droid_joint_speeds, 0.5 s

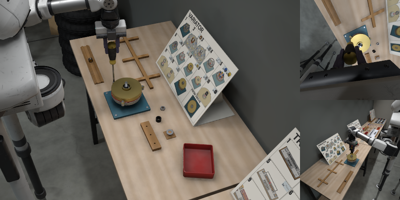R joints -104 103 73 117 70 99 85, 536 278 1085, 0 0 -100, 98 -20 0, 31. Torso joints 669. Base. Camera 248 -831 1982, 26 64 -72, 93 -36 3

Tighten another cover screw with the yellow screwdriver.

[0.04, -0.10, -0.06, 0.01, 0.05, 0.09, 2.12, 1.00, 0.002, 0.000, 0.000, 0.000]
